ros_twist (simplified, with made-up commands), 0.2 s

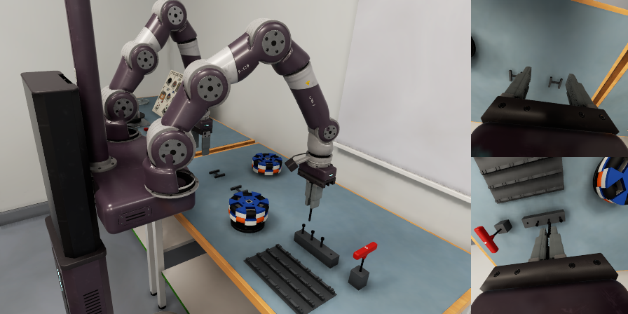R 428 -325 169, 0 0 -100, 1 100 0, 9. L 356 187 163, -1 0 -100, 1 100 0, 70. Base. Camera -246 -859 669, 54 73 -41, 81 -58 4

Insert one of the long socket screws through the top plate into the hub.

right_twist: {linear: {x: -0.051, y: 0.249, z: 0.047}, angular: {x: 0.00, y: 0.00, z: 0.00}}
right_gripper: {position: 0.000}
left_twist: {linear: {x: 0.000, y: 0.000, z: 0.000}, angular: {x: 0.00, y: 0.00, z: 0.00}}
left_gripper: {position: 0.070}
cmd_vel: {linear: {x: 0.000, y: 0.000}, angular: {z: 0.00}}
